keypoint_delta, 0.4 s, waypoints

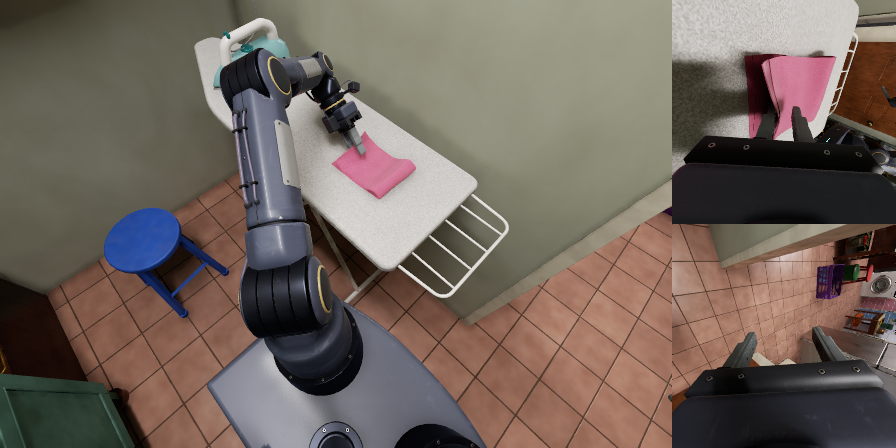R 560 527 25, 50 73 47, 53 -68 50, 80. L 60 624 598, 49 70 -52, 47 -72 -51, 22. Camera 1536, 0 86 51, 100 0 0

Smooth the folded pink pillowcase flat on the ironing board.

R500500500500500500500500500 L486481515500500499500500499
